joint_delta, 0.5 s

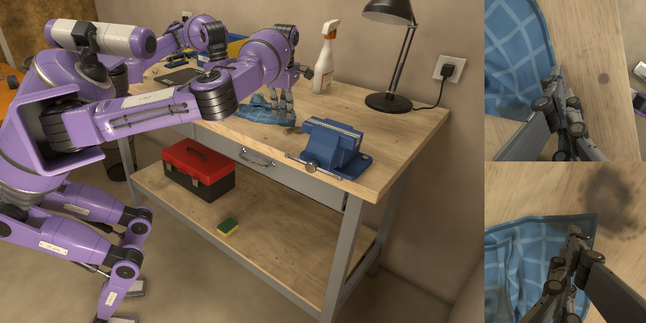R joints 137 38 -74 65 -83 95 90, 709 73 934, 6 7 -100, -52 -85 -9, 0. L joints 117 88 -54 126 103 -86 23, 534 143 926, 19 -19 -96, -71 -70 0, 0. Torso joints 231. Camera 517 -917 1397, 5 83 -55, 100 -6 0

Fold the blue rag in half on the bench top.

R500461484434505542411500 L499501500501499502500500
